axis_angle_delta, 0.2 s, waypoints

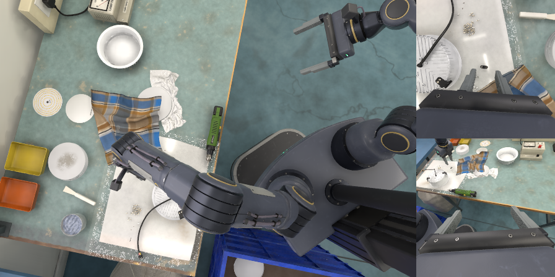R 406 -76 1027, 33 68 -66, 89 -46 -4, 110. L 406 531 830, -15 30 -94, 89 46 0, 42. Camera 280 327 1743, 9 -7 -99, -56 -83 0

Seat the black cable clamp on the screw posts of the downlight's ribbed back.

right position: 0.0 0.0 0.0; rotation: 0.39 -0.92 0.01 0.1
left position: -0.8 0.5 -2.4; rotation: 0.00 0.56 0.83 0.3
